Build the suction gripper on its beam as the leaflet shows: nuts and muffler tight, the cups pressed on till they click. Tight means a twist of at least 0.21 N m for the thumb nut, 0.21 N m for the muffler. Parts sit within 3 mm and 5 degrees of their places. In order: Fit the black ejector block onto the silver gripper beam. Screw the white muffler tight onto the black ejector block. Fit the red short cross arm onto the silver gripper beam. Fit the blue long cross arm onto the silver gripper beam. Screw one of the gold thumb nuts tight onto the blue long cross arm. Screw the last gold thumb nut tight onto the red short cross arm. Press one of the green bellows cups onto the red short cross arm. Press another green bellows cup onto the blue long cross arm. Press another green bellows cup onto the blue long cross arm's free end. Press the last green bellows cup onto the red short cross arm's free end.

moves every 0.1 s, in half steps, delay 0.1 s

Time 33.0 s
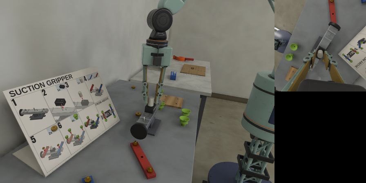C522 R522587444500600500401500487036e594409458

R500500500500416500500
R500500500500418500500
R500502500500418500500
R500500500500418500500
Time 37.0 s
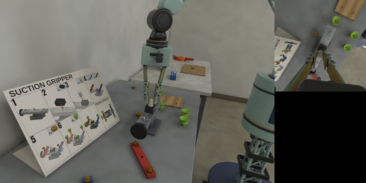C522 R522587444500600501599500488026e594409458

R500502498498582500500
R500502498500582500500
R500502498500584500500
R500502500498582500500
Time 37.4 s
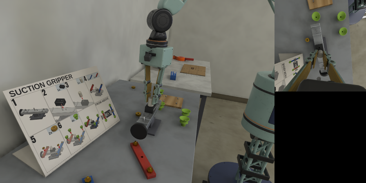C522 R522587444500600501573500432026e594409458

R498502500498554500500
R500502500500522500500
hold
hold
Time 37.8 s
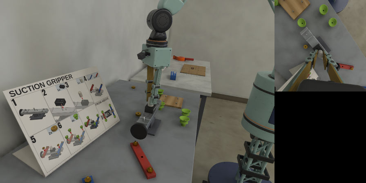C522 R522587444500600500540500409026e594410458

R498502500500464500510
R500502500500428500500
R498502500498414500500
R500502500500414500500
